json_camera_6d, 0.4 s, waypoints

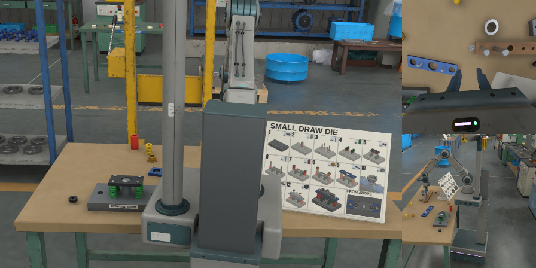R 99 -15 1753, -4 92 39, 99 0 11, 36. Base. Camera 809, 3 -93 -37
{"arm": {"position": [0.099, -0.015, 1.753], "rotation": [-0.103, -0.387, 0.916, 0.994, -0.003, 0.110], "gripper": 0.036}, "base": [0.000, 0.000, 0.000]}

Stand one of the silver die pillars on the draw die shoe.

{"arm": {"position": [0.146, -0.013, 1.793], "rotation": [0.104, -0.360, 0.927, 0.994, 0.070, -0.085], "gripper": 0.036}, "base": [0.000, 0.000, 0.000]}
